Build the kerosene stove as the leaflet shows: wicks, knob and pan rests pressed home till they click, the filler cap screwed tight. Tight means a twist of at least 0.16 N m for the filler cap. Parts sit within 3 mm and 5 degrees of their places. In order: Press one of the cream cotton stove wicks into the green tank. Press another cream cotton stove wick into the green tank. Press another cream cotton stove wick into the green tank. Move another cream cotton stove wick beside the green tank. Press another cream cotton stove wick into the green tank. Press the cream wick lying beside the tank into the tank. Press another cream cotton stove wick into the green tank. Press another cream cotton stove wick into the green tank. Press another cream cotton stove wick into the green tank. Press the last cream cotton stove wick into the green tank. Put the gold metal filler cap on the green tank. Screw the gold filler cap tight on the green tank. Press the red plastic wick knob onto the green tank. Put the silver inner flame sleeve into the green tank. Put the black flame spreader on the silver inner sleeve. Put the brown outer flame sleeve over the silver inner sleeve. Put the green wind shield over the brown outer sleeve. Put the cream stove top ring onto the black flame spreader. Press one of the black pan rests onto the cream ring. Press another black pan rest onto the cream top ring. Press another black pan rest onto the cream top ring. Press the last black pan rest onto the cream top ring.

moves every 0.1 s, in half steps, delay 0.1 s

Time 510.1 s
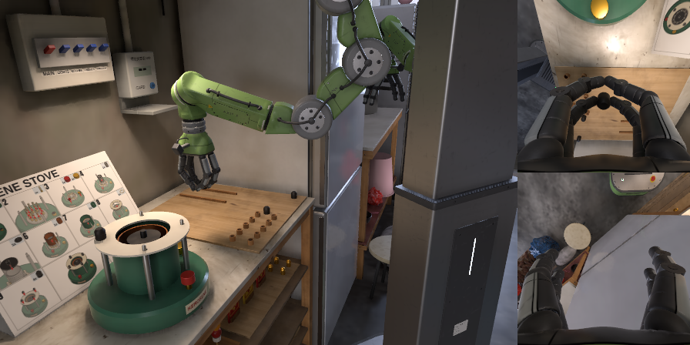C519 R620555608496600497409495458126t518426647i518574647m482574647r482426647e631518537 L455586476501600502412500548000t519507643i518494642m482484646r482516646e530540470

L469474402
L473476402
L475478398
L477484395
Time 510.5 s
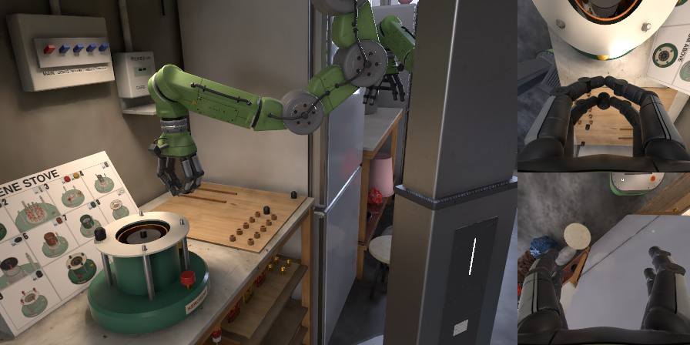C519 R620555608496600497409495458126t518426647i518574647m482574647r482426647e631518537 L449581455501600502412500548000t519507643i518494642m482484646r482516646e522536465

L481488397
L483492396
L483496396
L484498394
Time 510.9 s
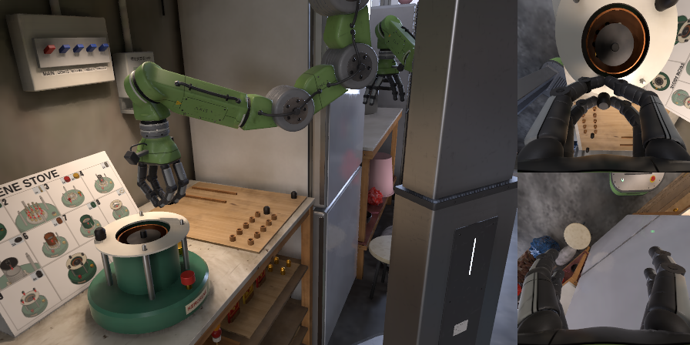C519 R620555608496600497409495458126t518426647i518574647m482574647r482426647e631518537 L444579433501600502412500548000t519507643i518494642m482484646r482516646e514532457

L486498395
L487498403
L489498415
L492498433
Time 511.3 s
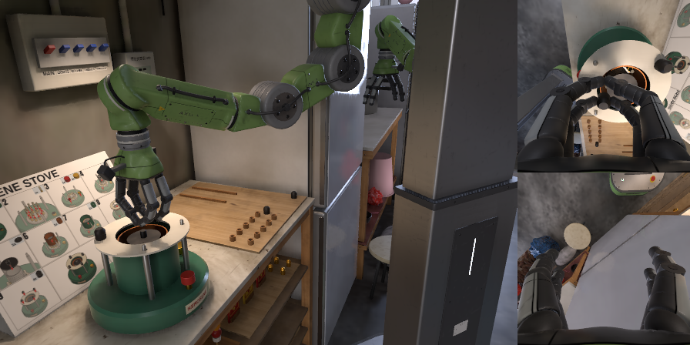C519 R620555608496600497409495458126t518426647i518574647m482574647r482426647e631518537 L440579411502600502412500548000t519507643i518494642m482484646r482516646e507528447

L494498455
L497498473
hold
hold
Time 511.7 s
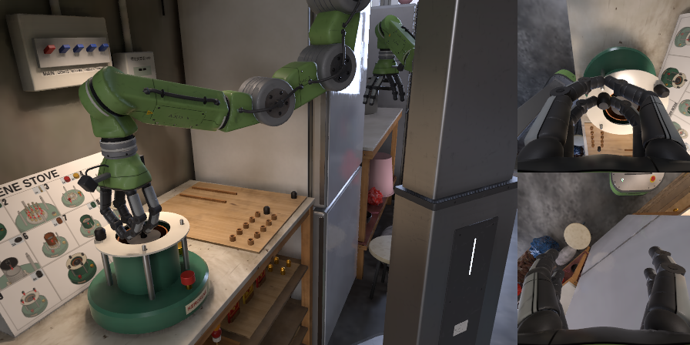C519 R620555608496600497409495458126t518426647i518574647m482574647r482426647e631518537 L439579402501600502412500548000t519507643i518494642m482484646r482516646e504526443

hold
hold
hold
L504498500
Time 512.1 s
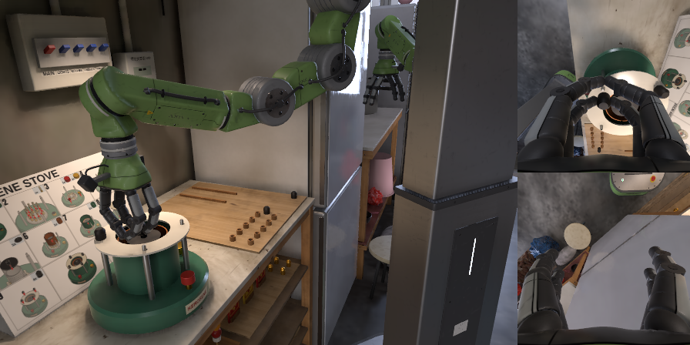C519 R620555608496600497409495458126t518426647i518574647m482574647r482426647e631518537 L439579403501600501412500548000t519507643i518494642m482484646r482516646e505527443

hold
hold
hold
L504508500
L504518500
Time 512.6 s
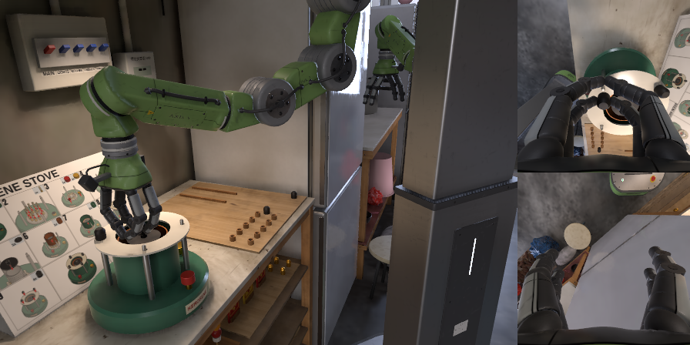C519 R620555608496600497409495458126t518426647i518574647m482574647r482426647e631518537 L439580403501600501412500548000t519507643i518494642m482484646r482516646e505527443

L504522500
L503518499
L503512499
L503508499
